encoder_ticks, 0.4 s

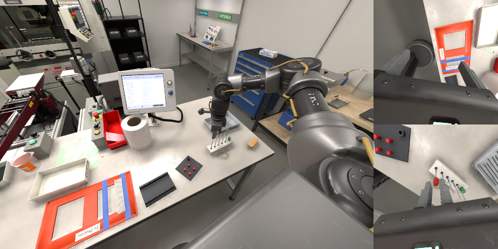R joints 99 57 -116 102 -70 1 -95, 483 -432 164, 1 0 -100, 76 -65 0, 18. L joints 140 55 -135 123 -75 22 -150, 421 402 348, 1 -1 -100, 87 -50 1, 110. Torso joints 920. Base. Camera 122 -43 720, 62 -37 -69, -51 -86 0
3172,2692,727,3206,1247,2057,967,18,3645,2674,517,3444,1199,2296,341,110,920,0,0,2048

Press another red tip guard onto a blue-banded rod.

3154,2615,758,3342,1229,2018,1187,18,3644,2672,517,3441,1199,2298,340,110,919,0,0,2048
